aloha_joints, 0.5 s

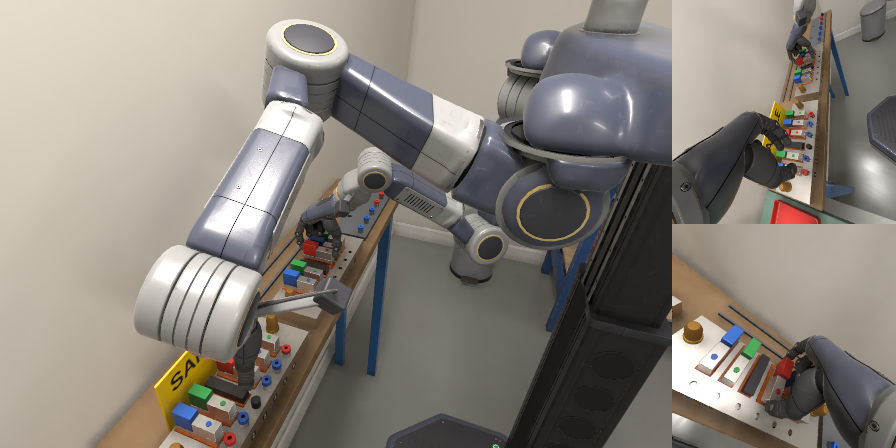R joints -55 18 24 105 -26 -88 23, 454 -20 61, 0 -2 -100, 100 0 0, 44, tips 16 7 125, 16 85 126, 6 45 62, -10 43 56, -22 42 51. L joints 5 108 107 97 -90 -105 -152, 368 396 179, 0 0 -100, -57 82 0, 27, tips 15 -26 124, 24 -67 125, 6 -67 125, -10 -40 66, -21 -39 59. Torso joints 679. Base. Camera 156 661 581, 30 -80 -52, -93 -36 2
[0.093, 1.888, 1.866, 1.686, -1.566, -1.830, -2.651, 0.28, 0.015, -0.026, 0.124, 0.024, -0.067, 0.125, 0.006, -0.067, 0.125, -0.010, -0.040, 0.066, -0.021, -0.039, 0.059, -0.963, 0.316, 0.425, 1.830, -0.449, -1.528, 0.397, 0.45, 0.016, 0.007, 0.125, 0.016, 0.085, 0.126, 0.006, 0.045, 0.062, -0.010, 0.043, 0.056, -0.022, 0.042, 0.051, 0.679, 0.000, 0.000, 0.000]

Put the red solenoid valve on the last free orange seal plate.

[0.093, 1.888, 1.866, 1.686, -1.565, -1.830, -2.651, 0.28, 0.015, -0.026, 0.124, 0.024, -0.067, 0.125, 0.006, -0.068, 0.125, -0.010, -0.040, 0.065, -0.021, -0.039, 0.059, -0.965, 0.302, 0.425, 1.821, -0.445, -1.509, 0.411, 0.29, 0.019, 0.040, 0.119, 0.018, 0.054, 0.120, 0.006, 0.045, 0.062, -0.010, 0.043, 0.056, -0.022, 0.042, 0.051, 0.679, 0.000, 0.000, 0.000]
